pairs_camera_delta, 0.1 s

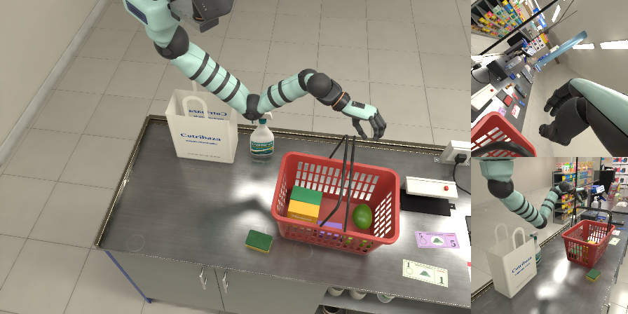R 436 -72 1215, 35 85 40, 86 -13 -49, 24, tips 15 28 124, 22 67 125, 5 66 125, -13 66 122, -32 65 110. Base. Camera 1402, -4 -59 -81

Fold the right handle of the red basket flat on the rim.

position x=-29 y=-5 z=+9 rotation rx=+0.0 ry=-0.3 rz=+0.3 grip=+5 thumb thumb_x=+0 thumb_y=-3 thumb_z=+0 index index_x=+0 index_y=+3 index_z=+0 middle middle_x=+0 middle_y=+3 middle_z=+0 ring ring_x=+0 ring_y=+3 ring_z=+0 little little_x=-1 little_y=+4 little_z=+0 | base forward=+0 left=+0 turn_left=+0.0
